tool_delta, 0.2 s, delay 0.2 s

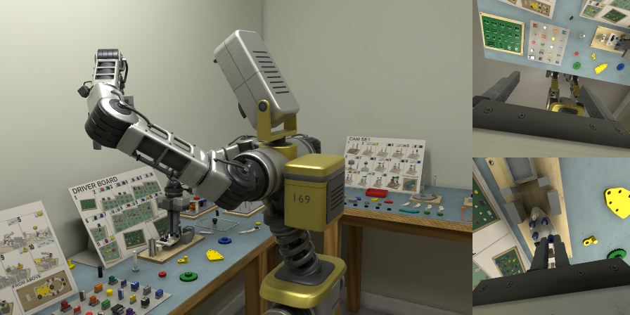R -242 546 1504, -5 99 -9, 86 0 -50, 12. L -325 167 1137, 0 100 0, 52 0 85, 110. Base. Camera 629, 0 19 98, 100 2 0

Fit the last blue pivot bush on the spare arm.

R501501509500500500488 L500500500 B500500500
